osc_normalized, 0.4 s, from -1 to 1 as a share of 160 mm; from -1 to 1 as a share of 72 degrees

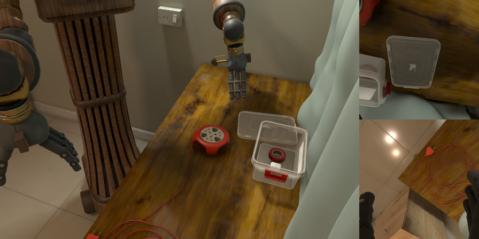R 699 -236 364, 0 0 -100, 0 100 0, 126, tips 0 -75 145, 23 74 147, 0 74 147, -23 74 147. L 366 497 189, 12 18 -98, -83 56 0, 126, tips 0 102 125, 23 -102 129, 0 -102 129, -23 -102 129. Camera 1213 -138 852, -71 31 -63, 40 92 0

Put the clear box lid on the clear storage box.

[0.000, -0.001, -0.215, 0.000, 0.000, 0.000, -1.00, 0.000, 0.000, 0.000, 0.000, 0.000, 0.000, 0.000, 0.000, 0.000, 0.000, 0.000, 0.000, -0.001, 0.001, -0.217, 0.000, 0.000, 0.000, -1.00, 0.000, 0.000, 0.000, 0.000, 0.000, 0.000, 0.000, 0.000, 0.000, 0.000, 0.000, 0.000]
